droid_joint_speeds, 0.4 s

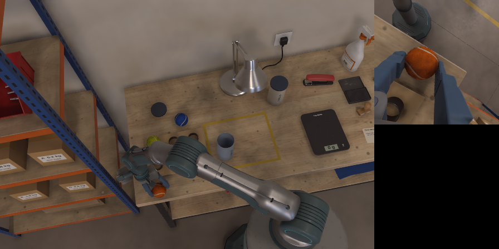R joints -55 69 73 15 55 29, 333 515 33, -33 -9 -94, -27 96 0, 64. Torso joints 405. Camera -148 304 1531, 46 0 -89, -17 -98 -9

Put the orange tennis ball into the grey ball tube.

[0.04, -0.23, 0.21, -0.03, 0.00, -0.02, 0.38, 0.000]
